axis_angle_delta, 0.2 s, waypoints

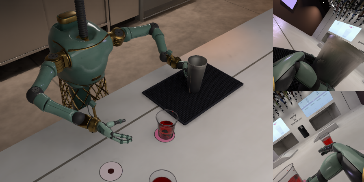R 570 -151 1005, 40 90 -17, 91 -41 0, 81, tips 13 -10 103, 18 89 104, 4 90 105. L 498 340 992, 90 -42 -14, -43 -90 -1, 70, tips 15 2 105, 19 -80 106, 4 -80 105. Camera 1222 -641 1901, -58 49 -65, 64 76 -1

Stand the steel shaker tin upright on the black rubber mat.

right position: 0.3 0.0 -0.2; rotation: -0.27 -0.04 -0.96 0.4; thumb: 0.0 -0.1 0.0; index: 0.0 0.1 0.0; middle: 0.0 0.0 0.0
left position: 0.3 0.0 -0.4; rotation: 0.85 0.42 0.33 0.7; gripper: 8.0; thumb: -0.1 0.5 -0.1; index: -0.1 -0.5 -0.1; middle: 0.0 -0.7 0.0
